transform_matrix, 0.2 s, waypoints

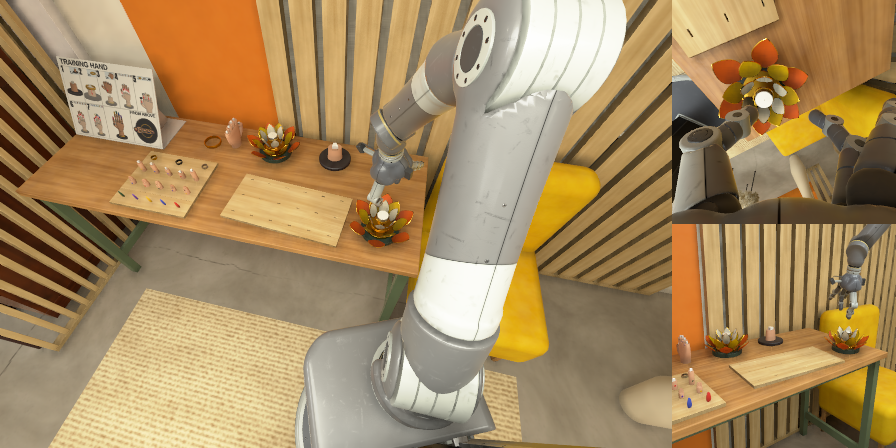R 566 -113 191, 16 -15 -98, 61 -76 21, 69, tips 0 -48 176, 30 125 157, 0 45 178, -30 122 159. Base. Head -10 56. Camera 10 144 882, 55 -10 -83, -17 -98 0
matrix: 0.773 0.615 0.155 0.566 0.633 -0.760 -0.145 -0.113 0.029 0.211 -0.977 0.191; gripper: 0.069; thumb: 0.000 -0.048 0.176; index: 0.030 0.125 0.157; middle: 0.000 0.045 0.178; ring: -0.030 0.122 0.159
base: 0.000 0.000 0.000
head: -0.175 0.976

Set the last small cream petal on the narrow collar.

matrix: 0.562 0.809 0.173 0.561 0.827 -0.556 -0.086 -0.111 0.027 0.192 -0.981 0.194; gripper: 0.070; index: 0.030 0.124 0.157; middle: 0.000 0.046 0.178; ring: -0.030 0.125 0.157
head: -0.177 0.976
